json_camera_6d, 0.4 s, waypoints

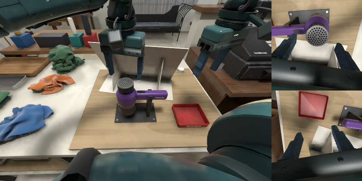R 222 -68 338, 0 71 70, -92 27 -28, 64. L -35 -57 348, -1 72 70, -97 -19 18, 85. Base. Camera 452, 0 -71 -70
{"right": {"position": [0.222, -0.068, 0.338], "rotation": [0.387, 0.645, -0.659, -0.922, 0.271, -0.277], "gripper": 0.064}, "left": {"position": [-0.035, -0.057, 0.348], "rotation": [-0.262, 0.673, -0.691, -0.965, -0.187, 0.184], "gripper": 0.085}, "base": [0.000, 0.000, 0.000]}

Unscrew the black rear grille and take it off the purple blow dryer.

{"right": {"position": [0.222, -0.068, 0.338], "rotation": [0.387, 0.645, -0.659, -0.922, 0.271, -0.277], "gripper": 0.064}, "left": {"position": [-0.036, -0.022, 0.380], "rotation": [-0.556, 0.581, -0.594, -0.831, -0.388, 0.398], "gripper": 0.075}, "base": [0.000, 0.000, 0.000]}
